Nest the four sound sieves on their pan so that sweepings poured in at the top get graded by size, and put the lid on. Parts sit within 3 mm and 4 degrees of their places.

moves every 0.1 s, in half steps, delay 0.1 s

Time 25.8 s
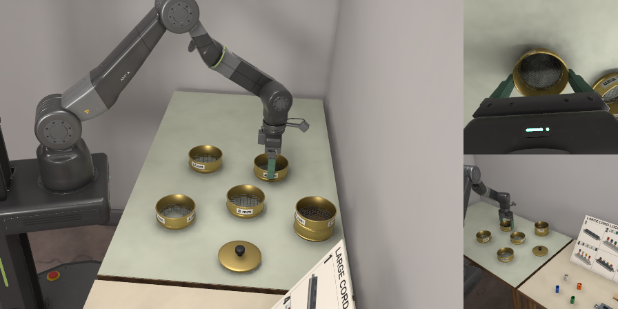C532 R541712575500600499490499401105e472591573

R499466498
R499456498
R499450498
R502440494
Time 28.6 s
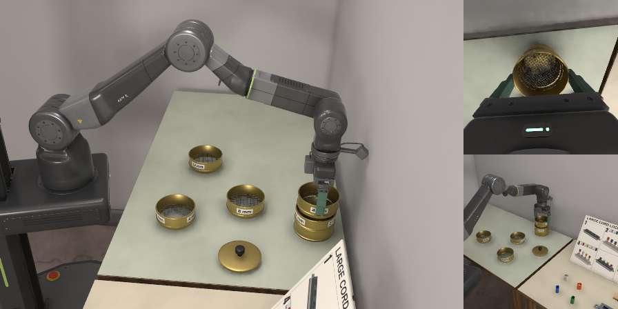C532 R565693510500600499490499401105e482602538

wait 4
R497496503
hold
hold
hold
R497498503
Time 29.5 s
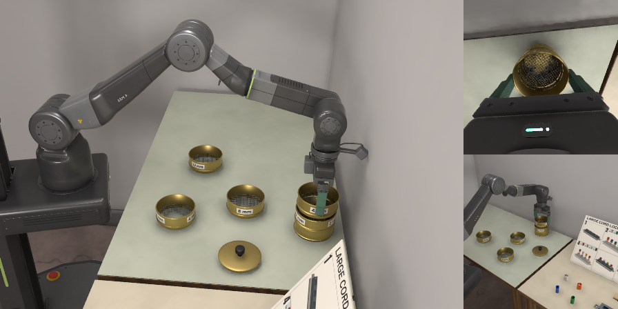C532 R565694510500600499490499401105e482602539

R497500503
R497502503
R497502503
R499502504
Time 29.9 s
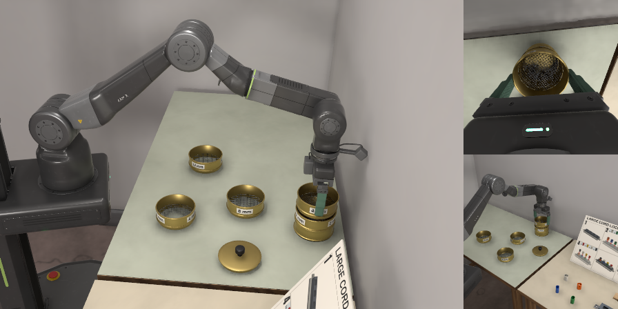C532 R564694511500600499490499401105e482602539

R499500502
hold
R498498501
hold
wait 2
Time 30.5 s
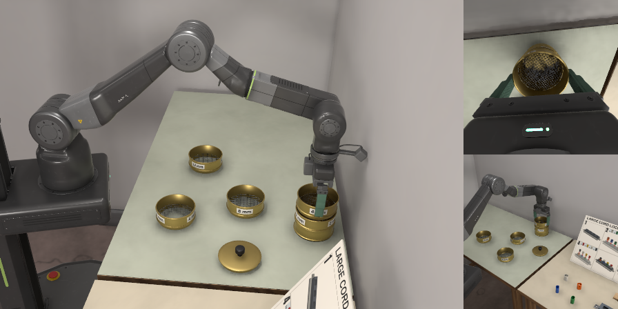C532 R565695511500600499490499401105e482602539

R498498501
R498500501
R498502501
R498504501
R498504501
R498504501
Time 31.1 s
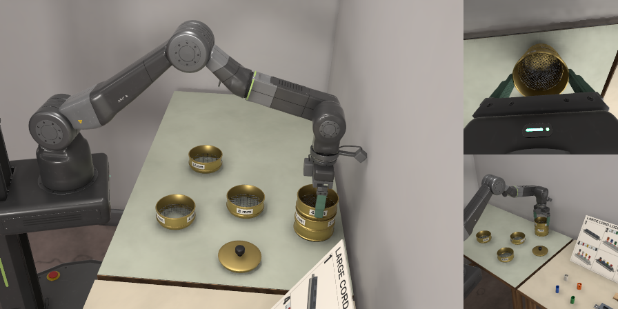C532 R565696511500600499490499401105e483603539

R496504501
R496504501
R498502501
hold
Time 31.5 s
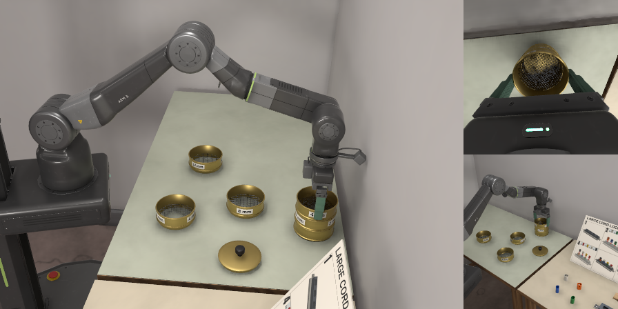C532 R564698511500600499490499401105e483603539

hold
R498500501500500500514
hold
hold
hold
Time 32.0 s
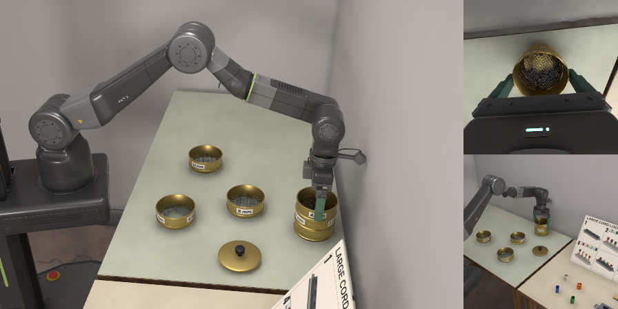C532 R564698511500600499490499401110e483603539

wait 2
R498492501
R498484501
R499474502
R499466502
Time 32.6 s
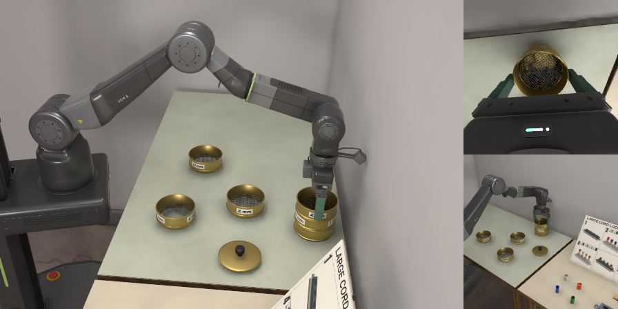C532 R564697511500600499490499401110e483603539

R496456501
R488450505
R467454515
R445468526
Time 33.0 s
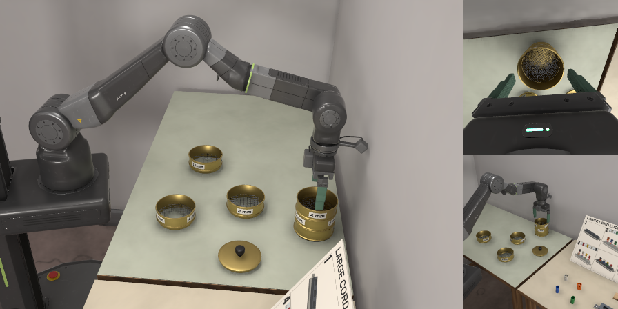C532 R564688511500600499490499401110e480599539

R426488535
R416504540
R411510541
R412510539
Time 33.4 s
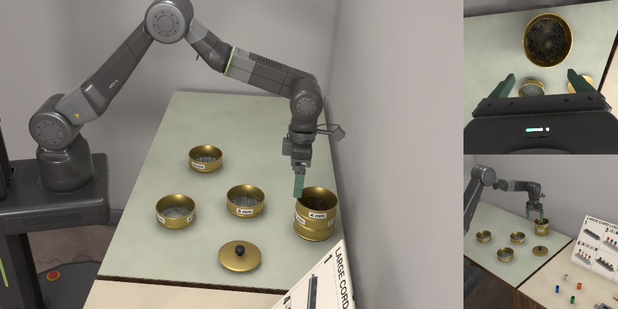C532 R549685518501600499490499401110e469585543

R418510539
R427512537
R437520532
R445528526
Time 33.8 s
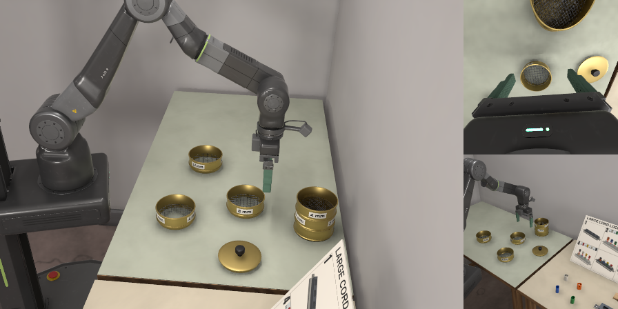C532 R531688527501600499490499401110e458575547

R457536521
R467540515
R478540510
R486536506
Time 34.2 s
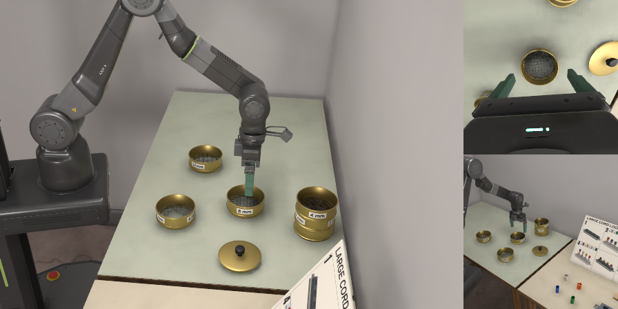C532 R521696531501600499490499401110e456574549

R491530504
R494522500
R498516501
R498510499
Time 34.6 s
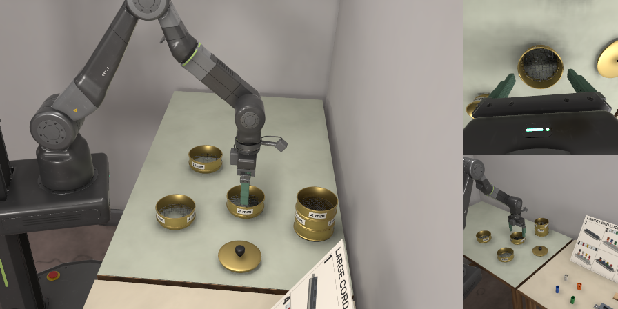C532 R519703532500600499490499401110e459576550

hold
hold
hold
R499500502
R500504500
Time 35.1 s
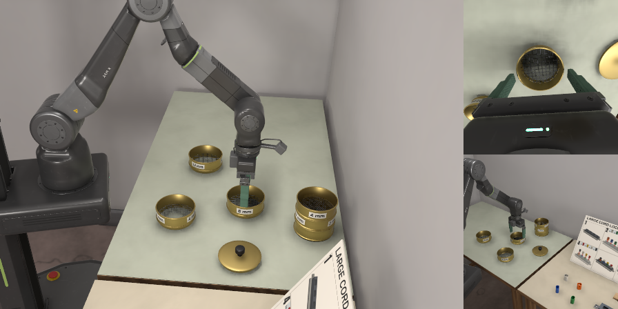C532 R519704532500600499490499401110e460577550

R500510500
R500514500
R499518502
R499520502
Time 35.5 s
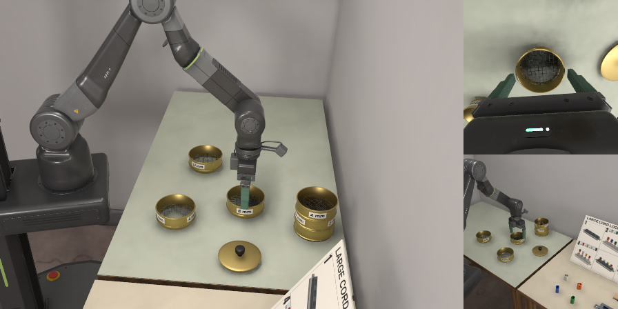C532 R520707532500600499490499401110e461578550

R499520502
R498516501
R498512501
R498510501
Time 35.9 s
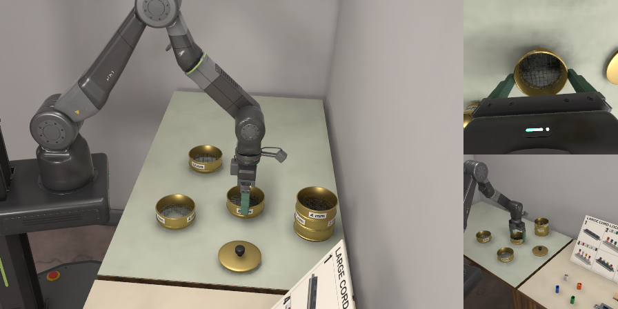C532 R520711532500600499490499401110e464580550

R498506499
R498502499
hold
hold
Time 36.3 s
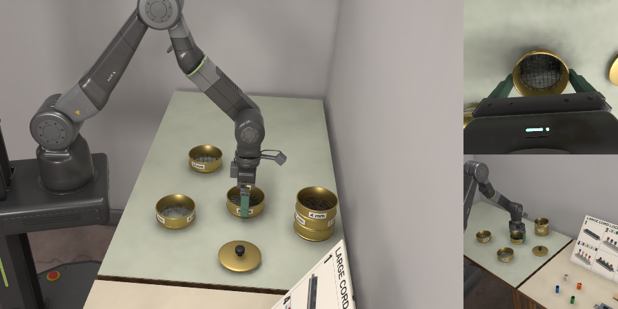C532 R520713532500600499490499401110e465581550

R499500502500500500460
R499500502500500500460
R498498499500500500460
hold
R498498499500500500490
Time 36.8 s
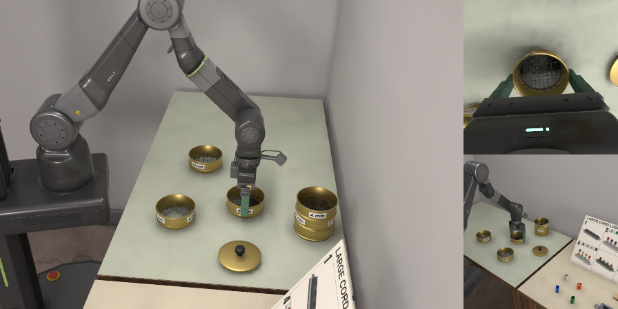C532 R520713532500600499490499401106e465581550

R498498501500500500490
R498498501500500500490
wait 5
R500492500
R500486500
R498478499
R498468501
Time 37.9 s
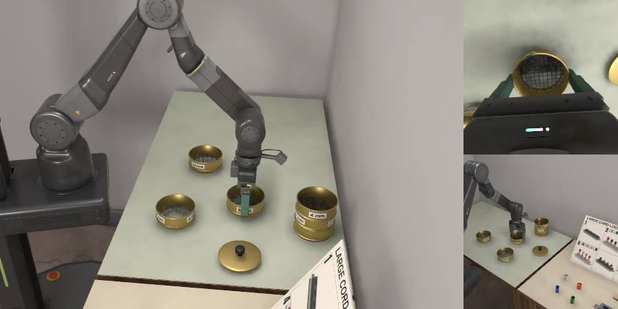C532 R520712532500600500490499401106e465581550

R496456501
R496448501
R499438502
R504426501
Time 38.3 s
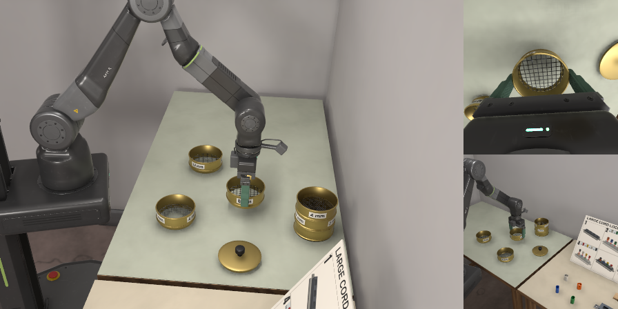C532 R520703532500600499490500401106e459576550

R511418499
R521416491
R541422480
R558436471
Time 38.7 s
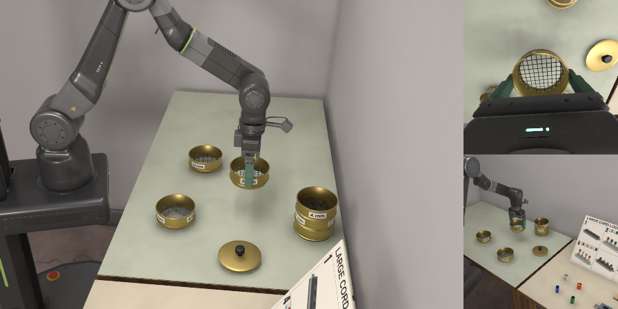C532 R523686531500600499490499401106e451571550

R572462464
R577482462
R575492461
R569494461
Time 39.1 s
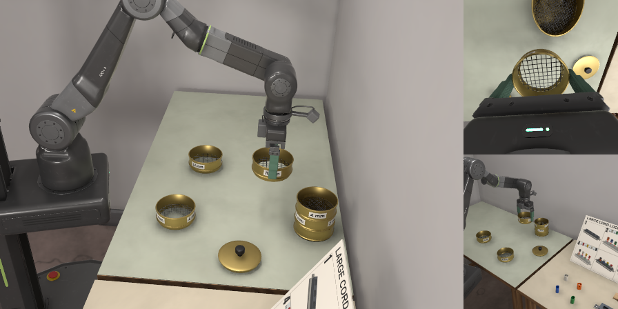C532 R538677524499600500490500400106e459576546

R566496467
R560496471
R555500476
R550504479
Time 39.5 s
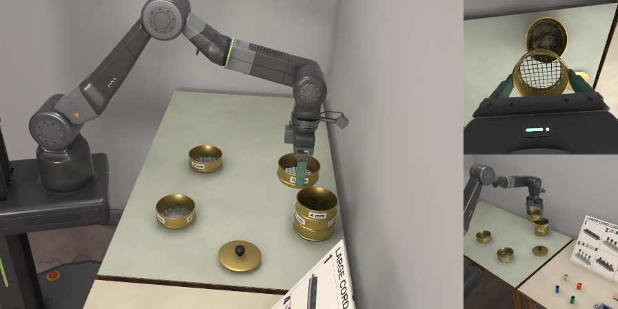C532 R553676516500600500490500401106e470586542

R541514480
R530522483
R520524489
R512524495
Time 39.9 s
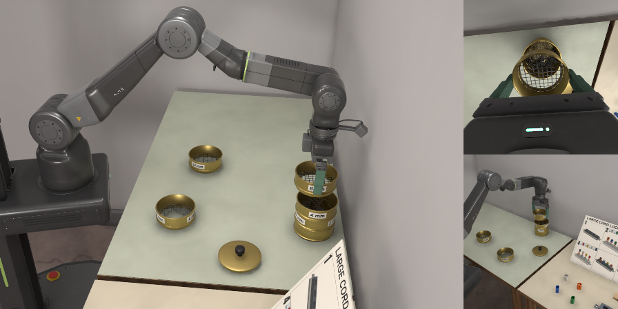C532 R563680512500600500490500400106e478596540

R504522499
R500518500
R498510499
R498506501
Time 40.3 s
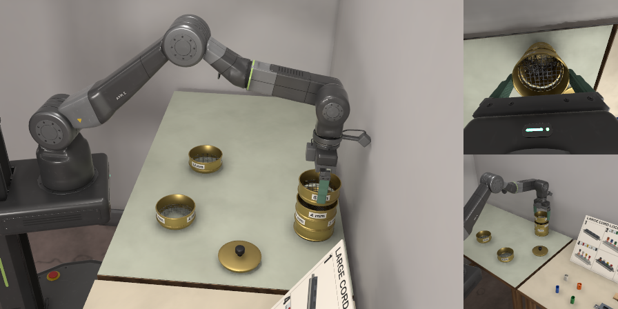C532 R565685511500600500490500401106e480599539

hold
hold
hold
R498500501
R498502501
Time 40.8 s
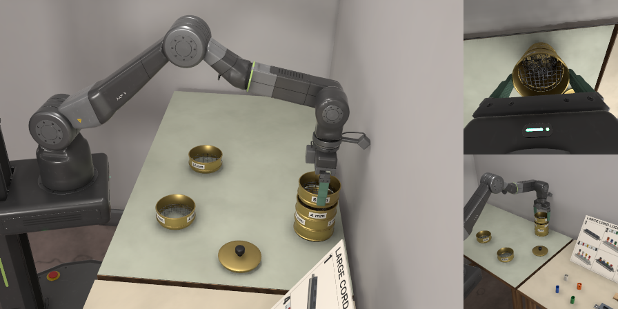C532 R565686511500600500490500401106e481600539

R498504501
R498504501
R498506501
R498506501
